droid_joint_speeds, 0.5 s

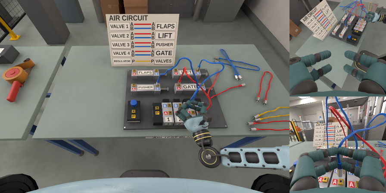R joints 38 63 -107 124 -73 -76 -145, 414 -178 990, 98 19 2, 19 -98 -6, 0, tips 19 -6 109, 19 8 109, -19 15 106, -19 -6 109. L joints 60 120 -51 114 149 -67 20, 382 381 1241, 45 -60 -66, -86 -50 -13, 26, tips 19 21 109, 19 -21 109, -19 -21 109, -19 21 109. Torso joints 793. Base. Head 0 57. Camera 121 1 1479, 54 0 -84, 0 -100 0

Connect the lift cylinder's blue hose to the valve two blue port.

[0.05, -0.33, 0.21, -0.36, 0.42, -0.06, -0.15, 1.00, 0.000, 0.000, 0.000, 0.000, 0.000, 0.000, 0.000, 0.000, 0.000, 0.000, 0.000, 0.000, 0.00, 0.00, 0.00, 0.00, 0.00, 0.00, 0.00, 0.77, 0.000, 0.000, 0.000, 0.000, 0.000, 0.000, 0.000, 0.000, 0.000, 0.000, 0.000, 0.000, 0.000, 0.000, 0.000, 0.000, 0.00, 0.00]
